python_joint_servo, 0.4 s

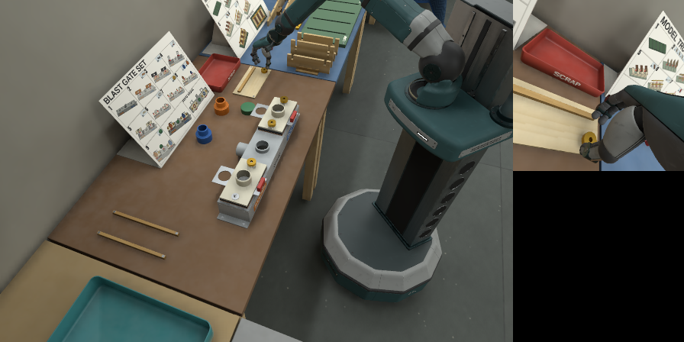R joints 68 58 81 5 0, 326 -625 887, 0 1 -100, 37 -93 -1, 42, tips 15 18 124, 24 75 125, 7 76 125. Torso joints 705. Base. Camera 844 594 1801, -22 -59 -78, -91 40 -4
arm.servo_j([1.190, 1.005, 1.420, 0.080, 0.006])
arm.gripper.move(0.042)
arm.move_thumb(0.015, 0.018, 0.124)
arm.move_index(0.024, 0.075, 0.125)
arm.move_middle(0.007, 0.076, 0.125)
torso.move(0.705)
base.move(0.000, 0.000, 0.000)

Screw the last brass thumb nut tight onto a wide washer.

arm.servo_j([1.212, 1.036, 1.393, 0.068, -0.008])
